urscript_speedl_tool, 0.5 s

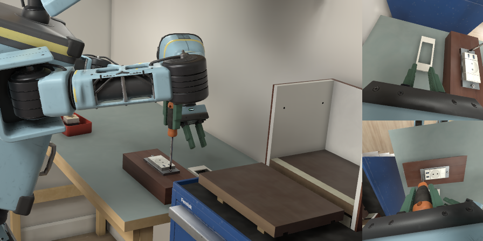R 1 524 1598, 1 100 0, -59 0 81, 33. L 84 642 1762, 31 77 -56, -87 0 -49, 30. Base. Camera 728, 2 31 95, 100 -5 0

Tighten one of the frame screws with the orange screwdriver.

speedl(in_tool([-0.001, 0.005, 0.000, 0.01, 0.00, 2.18]), a=5) # right
rq_move(255) # right
speedl(in_tool([0.000, 0.000, 0.000, 0.00, 0.00, 0.00]), a=5) # left
rq_move(186) # left
set_base([0.000, 0.000, 0.000])
